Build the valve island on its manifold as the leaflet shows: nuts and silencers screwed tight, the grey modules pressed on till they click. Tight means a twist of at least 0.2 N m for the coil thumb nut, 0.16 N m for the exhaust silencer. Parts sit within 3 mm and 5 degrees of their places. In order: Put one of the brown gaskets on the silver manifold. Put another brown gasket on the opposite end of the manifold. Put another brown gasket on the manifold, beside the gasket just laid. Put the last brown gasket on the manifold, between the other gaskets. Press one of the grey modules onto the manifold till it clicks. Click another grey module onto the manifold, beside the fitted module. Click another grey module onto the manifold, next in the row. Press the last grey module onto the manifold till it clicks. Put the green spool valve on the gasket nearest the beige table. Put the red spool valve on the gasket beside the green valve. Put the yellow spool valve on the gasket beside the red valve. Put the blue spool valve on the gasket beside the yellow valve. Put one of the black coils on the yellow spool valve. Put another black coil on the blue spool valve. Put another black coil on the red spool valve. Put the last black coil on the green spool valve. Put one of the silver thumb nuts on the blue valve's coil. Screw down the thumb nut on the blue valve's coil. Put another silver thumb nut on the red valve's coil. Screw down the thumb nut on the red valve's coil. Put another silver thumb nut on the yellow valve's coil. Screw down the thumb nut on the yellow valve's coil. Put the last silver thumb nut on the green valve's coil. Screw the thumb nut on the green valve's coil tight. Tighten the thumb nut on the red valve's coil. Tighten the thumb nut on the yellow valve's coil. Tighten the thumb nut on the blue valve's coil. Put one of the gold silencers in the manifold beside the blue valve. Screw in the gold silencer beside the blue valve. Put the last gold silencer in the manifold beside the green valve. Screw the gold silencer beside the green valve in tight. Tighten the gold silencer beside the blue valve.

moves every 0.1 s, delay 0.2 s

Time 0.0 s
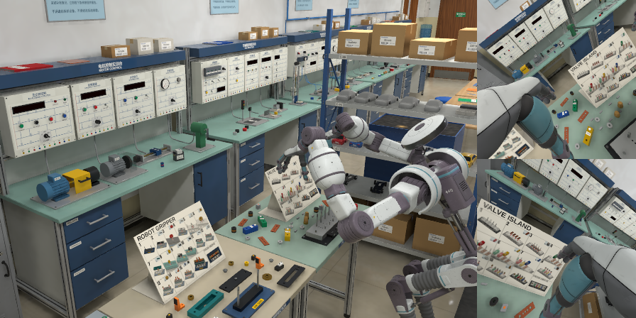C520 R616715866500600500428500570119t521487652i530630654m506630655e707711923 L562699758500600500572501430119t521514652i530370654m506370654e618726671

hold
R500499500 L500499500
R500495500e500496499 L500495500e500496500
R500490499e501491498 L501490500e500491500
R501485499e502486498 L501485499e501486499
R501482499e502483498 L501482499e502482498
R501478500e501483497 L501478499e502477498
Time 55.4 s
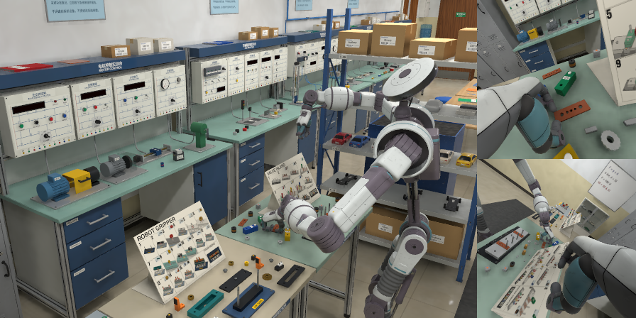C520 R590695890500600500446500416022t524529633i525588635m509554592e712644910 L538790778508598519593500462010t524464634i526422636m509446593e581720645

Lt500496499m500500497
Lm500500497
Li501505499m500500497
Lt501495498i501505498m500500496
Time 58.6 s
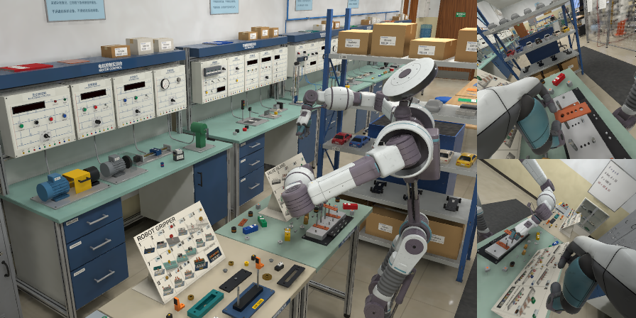C520 R590695890500600500446500416022t524529633i525588635m509554592e712644910 L608762802517598489444500417011t524464634i526423636m509444578e557699679

hold
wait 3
L500500501498499499500
L499501504493498496500
L499502506491497495500
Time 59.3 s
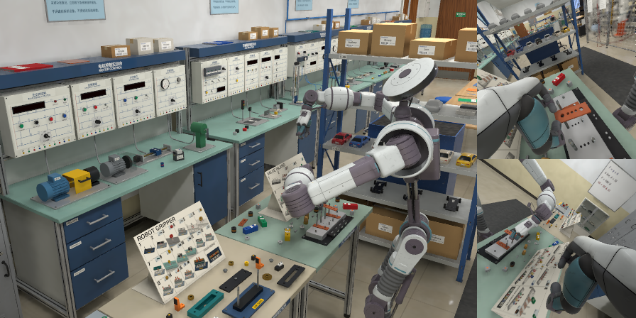C520 R590695890500600500446500416022t524529633i525588635m509554592e712644910 L608762802517598489444500417011t524464634i526423636m509444578e557699679

L500503504
L500504501
L500503499
L500502499
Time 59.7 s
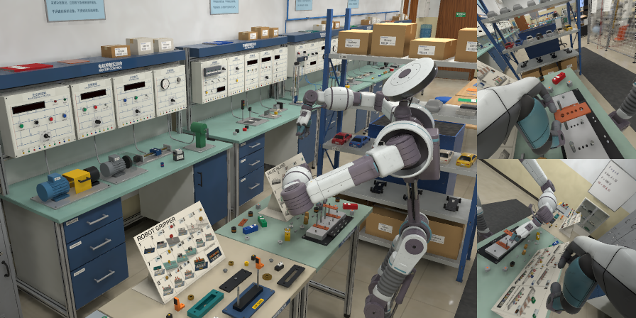C520 R590696891500600500446500416022t524529633i525588635m509554592e712644910 L608763804522596481447496415011t524464634i526423636m509444578e557699684

L500502500
L500503501
L500503501
L500503500
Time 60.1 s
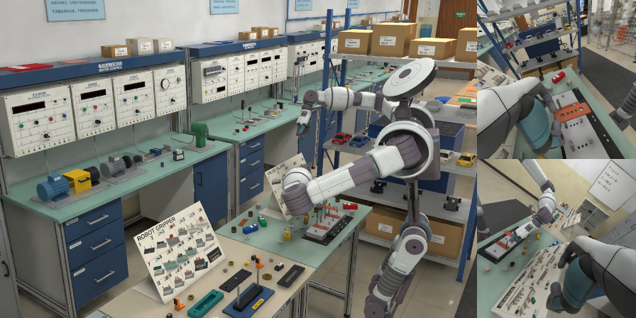C520 R590695890500600500446500416022t524529633i525588635m509554592e712644910 L608764804522596481447496415011t524464634i526423636m509444578e557700683

L500504500
L500506500
L500506500
L500506500
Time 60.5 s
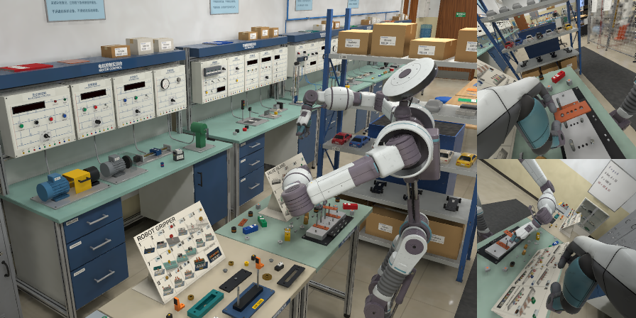C520 R590695890500600500446500416022t524529633i525588635m509554592e712644910 L608765804522596481447496415011t524464634i526423636m509444578e557701684

L500506500
L500506500
L500506500
L500506500
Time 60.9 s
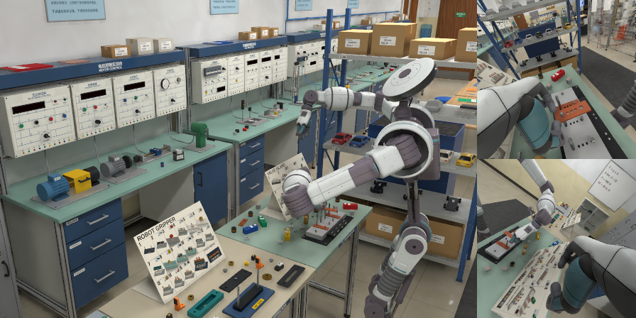C520 R590695890500600500446500416022t524529633i525588635m509554592e712644910 L608768804522596481447496415011t524465634i526423636m509444578e558702684

L500506500
L500506500
L500506500
L500506500
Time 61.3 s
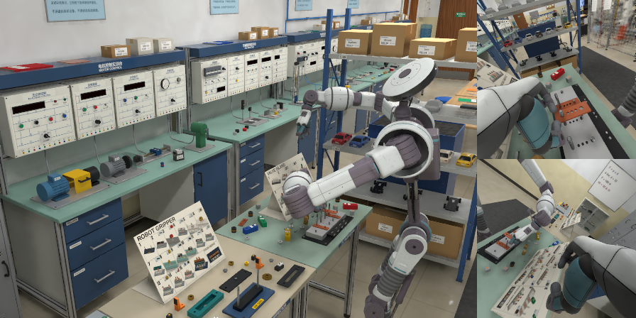C520 R590695890500600500446500416022t524529633i525588635m509554592e712644910 L608771804522596481447496415011t524465634i526423636m509444578e559703684

L500506500
L500506500
L500506499
L500506499
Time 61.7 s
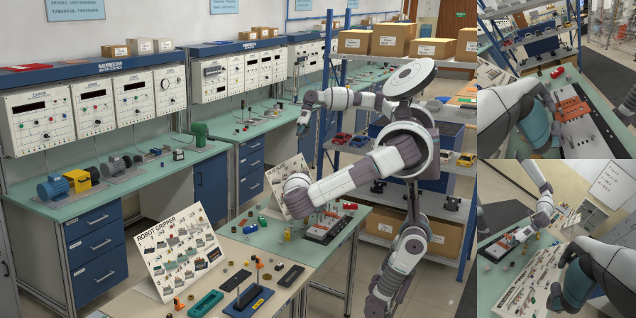C520 R590695890500600500446500416022t524529633i525588635m509554592e712644910 L608773804522596481447496415011t524465634i526423636m509444578e559705684

L500506500
L500506500
L500506500
L500505500
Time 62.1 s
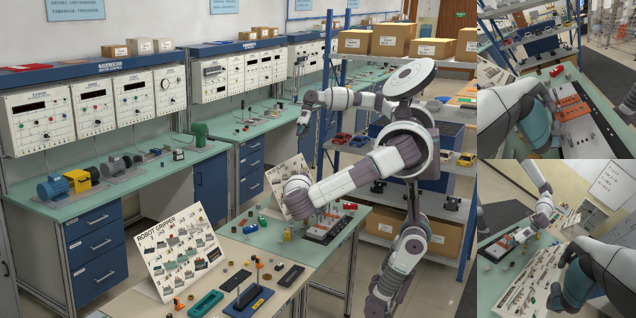C520 R590695890500600500446500416022t524529633i525588635m509554592e712644910 L608776804522596481447496415011t524464634i526423636m509444578e560706684

L500504500e499499502
L500504500
L500504500
L500504500
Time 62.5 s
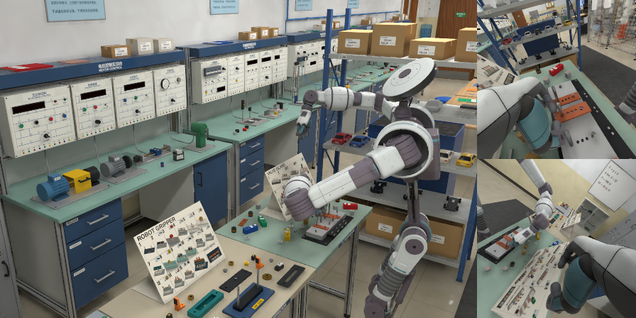C520 R590695890500600500446500416022t524529633i525588635m509554592e712644910 L608778804522596481447496415011t524464634i526423636m509444578e560706684

L500503500
L500504500
L500505500
L500505500
